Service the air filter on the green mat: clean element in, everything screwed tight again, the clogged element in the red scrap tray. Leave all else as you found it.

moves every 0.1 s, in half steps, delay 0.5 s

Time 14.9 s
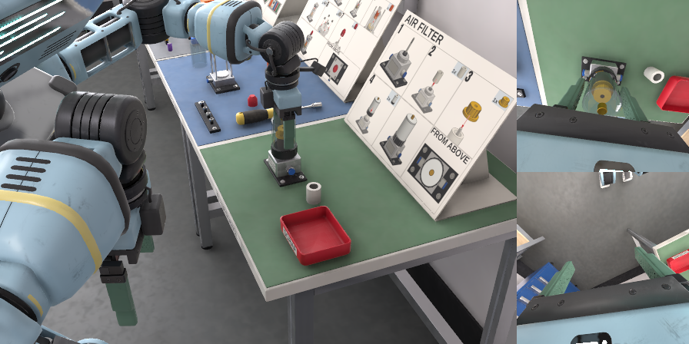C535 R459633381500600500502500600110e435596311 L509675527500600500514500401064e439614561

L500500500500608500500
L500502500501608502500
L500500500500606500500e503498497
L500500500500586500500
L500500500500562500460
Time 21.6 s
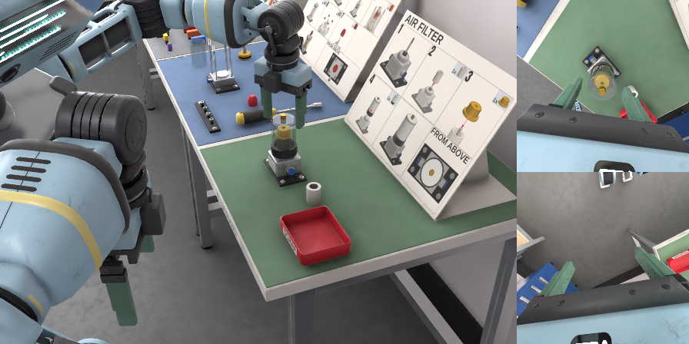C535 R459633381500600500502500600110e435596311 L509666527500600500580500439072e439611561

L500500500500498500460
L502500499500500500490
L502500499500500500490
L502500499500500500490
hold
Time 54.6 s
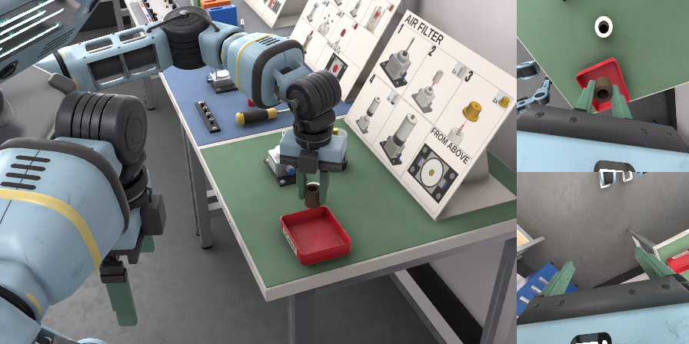C535 R459633381500600500502500600110e435595311 L520678473499600500595501468028e465615527

L496522499
L492544496
L495550498
L499538498
L500528500
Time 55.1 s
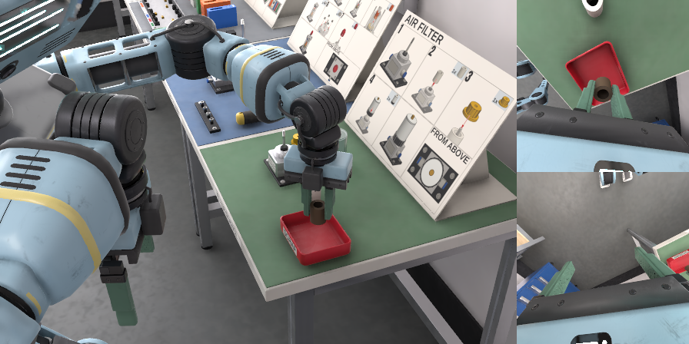C535 R459632382500600500502500600110e435595311 L521680467500600500594500465028e467617521

L500520500
hold
L500502500
hold
hold
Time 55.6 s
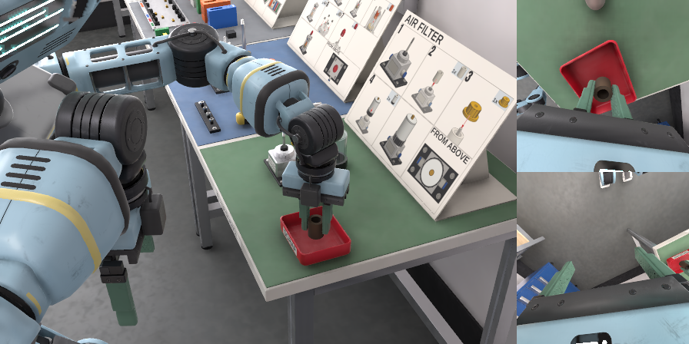C535 R459633381500600500502500600110e435595311 L520688467500600500594500465028e467621521

L500502500
L500504500
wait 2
L500504500501498502514
L500502500
L500492500500498500500
L500474500
L501454502
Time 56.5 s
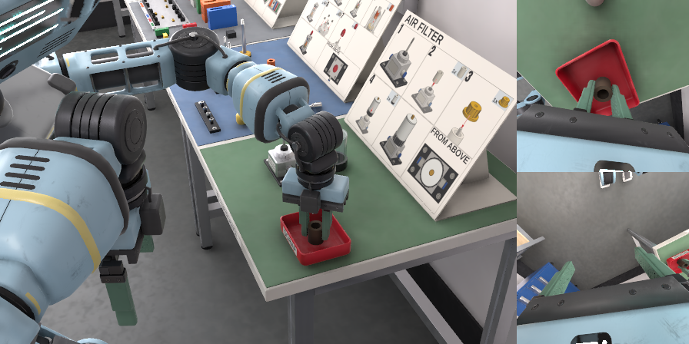C535 R459632381500600500502500600110e435595311 L520692466500600500594500465028e467623521

L499444504500498500508
L501452521
L503468544
L505486573
L505500594e474492558
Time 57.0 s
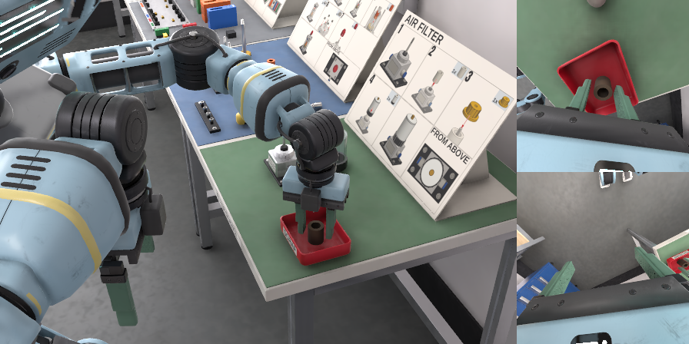C535 R459633381500600500502500600110e435595311 L520690466500600500594500467042e467622521

L505506600500498500500e473500559
L505506594e474506552
L503506573e481506537
L503504550e489500521
L503502525
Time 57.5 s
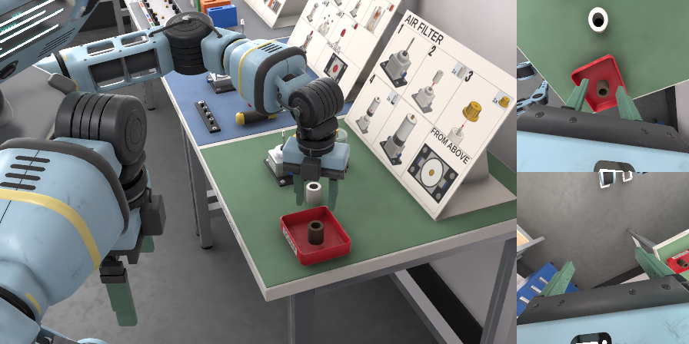C535 R459633381500600500502500600110e435595311 L521679476500600500595500467050e464617528

hold
hold
hold
hold
L498522501
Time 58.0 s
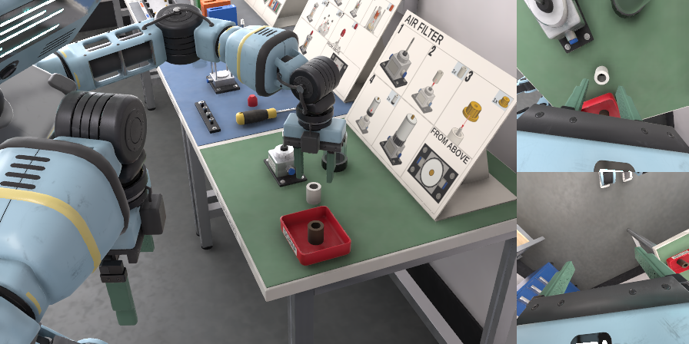C535 R459632382500600500502500600110e435595311 L523681498500600500595500468050e458617540

L496542501
L497550503
L499542503
L498530501
L500518500500500500473
L500510500500498500500
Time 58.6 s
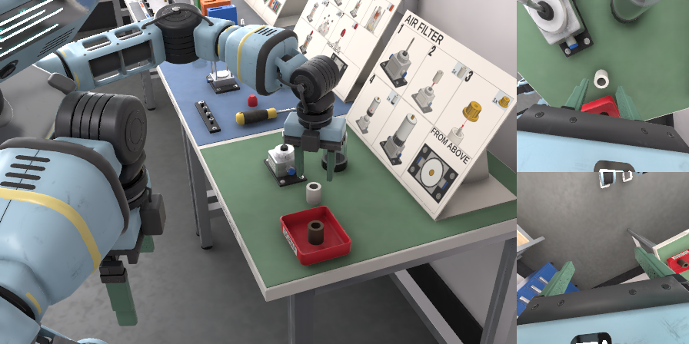C535 R459632381500600500502500600110e435595311 L523682499500600500595500468050e458618541

L500504500500496500500
hold
hold
hold
L502500499500500500494
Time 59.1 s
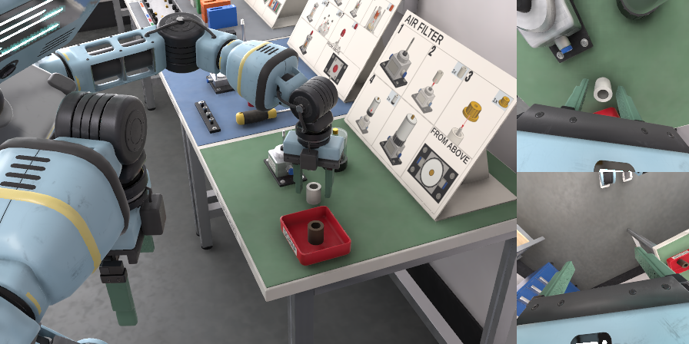C535 R459632381500600500502500600110e435595311 L522692499500600500595500468045e458622541

hold
hold
hold
L498488501500498500500
L498472501500496500500
L496452506500492500500
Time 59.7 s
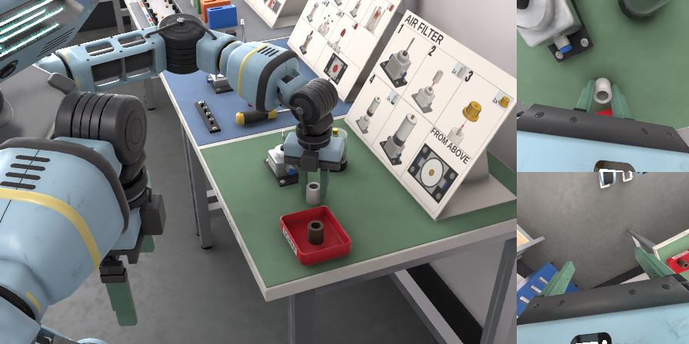C535 R459632381500600500502500600110e435595311 L522693499500600500595500470029e458623541

L491436516500486500500
L481422537498478501500
L470414558499470503500
L462414571501468502500
L459420575500470500500
L463436569500472500500e454472542
